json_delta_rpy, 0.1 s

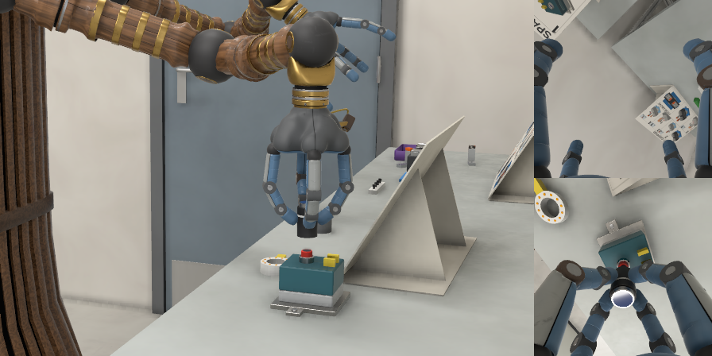R 755 -391 1000, 0 0 -100, 36 -93 0, 28, tips 0 -23 178, 24 0 177, 0 24 178, -24 0 178. L 707 302 1189, 77 7 -64, -64 -3 -77, 195, tips 0 110 179, 110 0 179, 0 -110 179, -110 0 179. Camera 1080 -1786 1341, -27 94 -19, 96 28 2

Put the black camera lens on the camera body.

{"right": {"position": {"x": 0.6, "y": 0.1, "z": -8.3}, "grip": 0.07}}
